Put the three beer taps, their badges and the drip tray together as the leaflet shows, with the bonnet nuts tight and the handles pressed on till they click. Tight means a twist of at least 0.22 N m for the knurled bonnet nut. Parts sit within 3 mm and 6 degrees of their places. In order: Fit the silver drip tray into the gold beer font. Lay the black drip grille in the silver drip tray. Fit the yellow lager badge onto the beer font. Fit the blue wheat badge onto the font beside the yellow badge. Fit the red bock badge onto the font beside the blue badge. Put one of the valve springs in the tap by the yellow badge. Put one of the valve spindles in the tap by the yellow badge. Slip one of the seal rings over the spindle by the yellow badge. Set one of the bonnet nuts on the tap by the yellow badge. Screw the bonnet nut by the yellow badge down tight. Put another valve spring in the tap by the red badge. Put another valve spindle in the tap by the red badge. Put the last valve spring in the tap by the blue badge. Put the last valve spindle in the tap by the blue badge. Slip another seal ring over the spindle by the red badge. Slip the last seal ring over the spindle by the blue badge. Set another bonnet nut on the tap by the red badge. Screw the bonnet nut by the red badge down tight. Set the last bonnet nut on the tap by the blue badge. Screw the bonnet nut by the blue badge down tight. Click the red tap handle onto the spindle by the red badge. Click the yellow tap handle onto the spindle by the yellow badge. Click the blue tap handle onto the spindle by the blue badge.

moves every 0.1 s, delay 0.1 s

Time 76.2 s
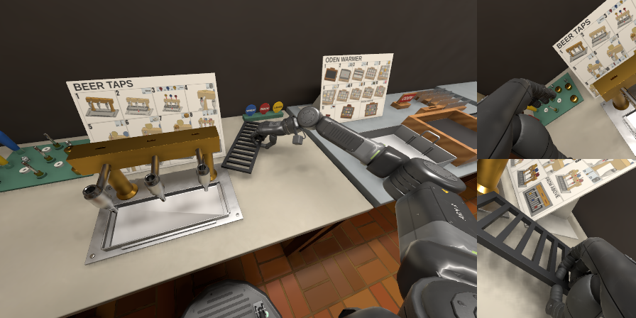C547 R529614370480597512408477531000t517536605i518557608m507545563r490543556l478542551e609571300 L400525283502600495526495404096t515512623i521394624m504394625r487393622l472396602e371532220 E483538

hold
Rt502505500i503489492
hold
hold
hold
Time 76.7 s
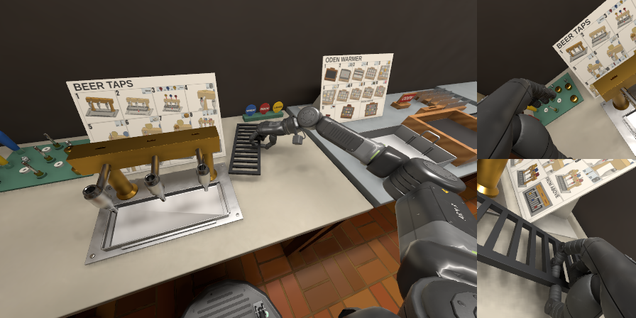C547 R529614370480597512408477531000t517536605i526555608m507545563r490543556l478542551e609571300 L400525283502600495526495404096t515512623i521394624m504394625r487393622l472396602e371532220 E483538

R500497499501500501500
R501496499t505505499i494491492
R501495498502501503500
R502495497502501504500
R502495496502501504500
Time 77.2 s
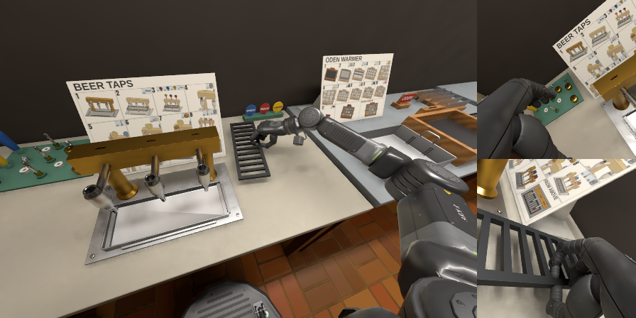C547 R529613370478596514409474531000t517536606i526555608m507545563r490543556l478542551e610571299 L400525283502600495526495404096t515512623i521394624m504394625r487393622l472396602e371532220 E483538

R502494497502501504500
R502494497502501504500
R501495498502501504500t504506498
R501497498
R501497498501500502500
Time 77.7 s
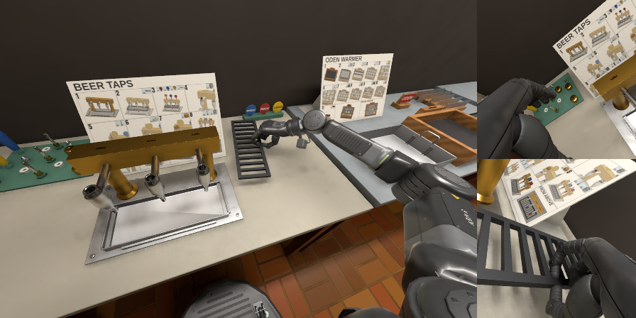C547 R529611370473594518411468532000t517536606i526555608m507545563r490543556l478542551e613571296 L400525283502600495526495404096t515512623i521394624m504394625r487393622l472396602e371532220 E483538

hold
hold
hold
hold
Rt504507498 B499500500
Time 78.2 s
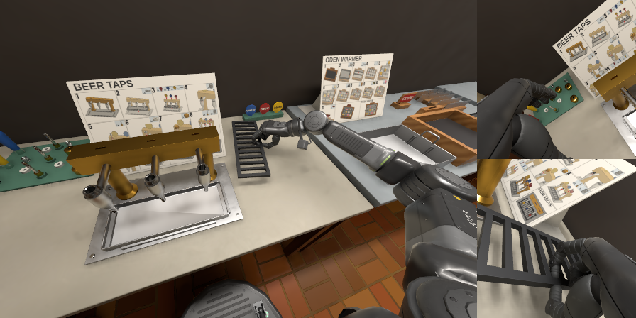C547 R529611369472594519411467532000t517536606i526555608m507545563r490543556l478542551e614572296 L400525283502600495526495404096t515512623i521394624m504394625r487393622l472396602e371532220 E483538

B498500500
B496500500
B495500500
B493500500
B491500500
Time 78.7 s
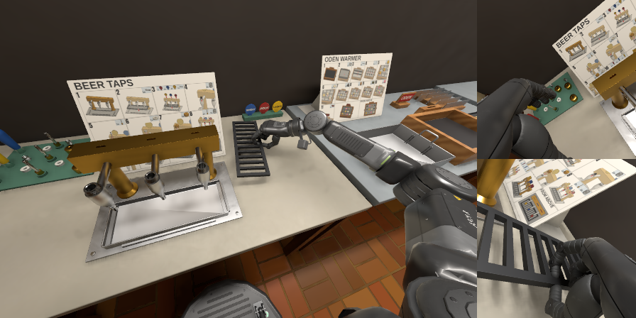C547 R529611369472594519411467532000t518536606i526555608m507545563r490543556l478542551e613572296 L400525283502600495526495404096t515512623i521394624m504394625r487393622l472396602e371532220 E483538

B490500500
B489500500
B488500500
B487500500
B486500500
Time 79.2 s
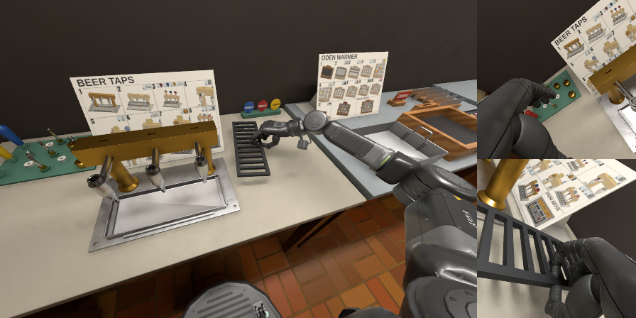C547 R529611369472594519411467532000t518536606i526555608m507545563r490543556l478542551e613572296 L400525283502600495526495404096t515512623i521394624m504394625r487393622l472396602e371532220 E483538

B485500500
Rt504508497i494491493 B485500500
B484500500
B483500500
Ri502492494 B483500500
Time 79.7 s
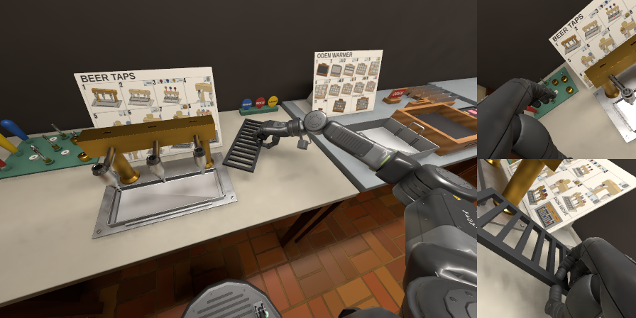C547 R529611369472594518411467532000t520535605i518556608m507545563r490543556l478542551e613572296 L400525283502600495526495404096t515512623i521394624m504394625r487393622l472396602e371532220 E483538

B483500500
Rt498506498 B484500500
B484500500
B484500500
B484500500
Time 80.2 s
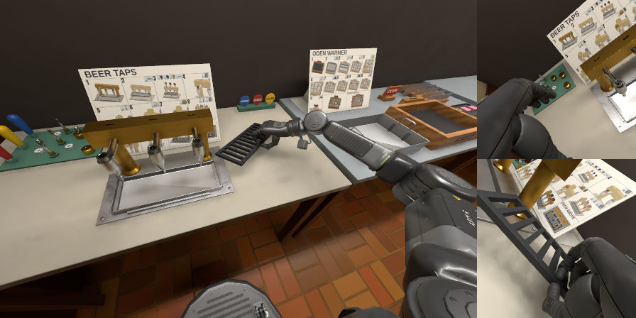C547 R529611369472594518411467532000t521536605i518558609m507545563r490543556l478542551e613572296 L400525283502600495526495404096t515512623i521394624m504394625r487393622l472396602e371532220 E483538

Ri502490493 B485500500
B486500500
B487500500
Rt499505499i503489492 B488500500
B489500500
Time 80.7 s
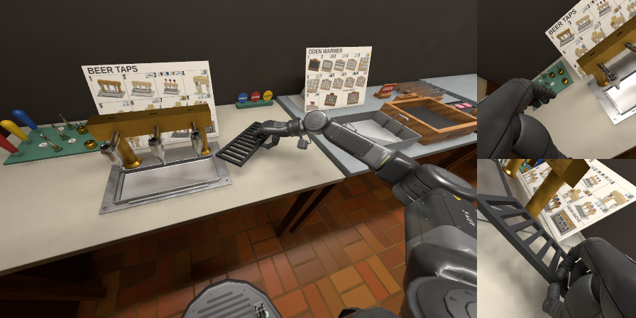C547 R529611369472594518411467532000t521536605i518558609m507545563r490543556l478542551e613572296 L400525283502600495526495404096t515512623i521394624m504394625r487393622l472396602e371532220 E483538

B490500500
B492500500
Ri497489491 B494500500
B495500500
B496500500
